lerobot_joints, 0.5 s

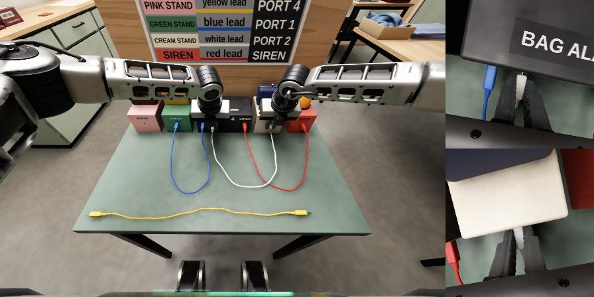R joints 91 36 -107 91 -107 63 -118, 548 -168 57, 34 -1 -94, -1 -100 0, 11. L joints 90 15 -105 81 73 -68 72, 543 36 56, 33 1 -94, -1 -100 -1, 11. Torso joints 379. Base. Head 0 50. Camera 116 0 447, 64 0 -77, 0 -100 0
{"right_j1.pos": 91.5, "right_j2.pos": 35.9, "right_j3.pos": -107.2, "right_j4.pos": 90.9, "right_j5.pos": -107.2, "right_j6.pos": 63.5, "right_j7.pos": -117.8, "right_grip.pos": 10, "left_j1.pos": 89.7, "left_j2.pos": 15.1, "left_j3.pos": -105.1, "left_j4.pos": 81.3, "left_j5.pos": 72.9, "left_j6.pos": -68.2, "left_j7.pos": 71.6, "left_grip.pos": 10, "t1.pos": 379.2, "forward.pos": 0.0, "left.pos": 0.0, "turn_left.pos": 0.0, "pan.pos": 0.1, "tilt.pos": 50.4}

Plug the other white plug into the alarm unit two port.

{"right_j1.pos": 91.4, "right_j2.pos": 35.8, "right_j3.pos": -107.1, "right_j4.pos": 90.6, "right_j5.pos": -107.3, "right_j6.pos": 63.3, "right_j7.pos": -117.9, "right_grip.pos": 0, "left_j1.pos": 89.3, "left_j2.pos": 14.5, "left_j3.pos": -105.0, "left_j4.pos": 79.2, "left_j5.pos": 72.6, "left_j6.pos": -67.5, "left_j7.pos": 70.4, "left_grip.pos": 0, "t1.pos": 379.2, "forward.pos": 0.1, "left.pos": 0.0, "turn_left.pos": 0.0, "pan.pos": 0.0, "tilt.pos": 50.3}
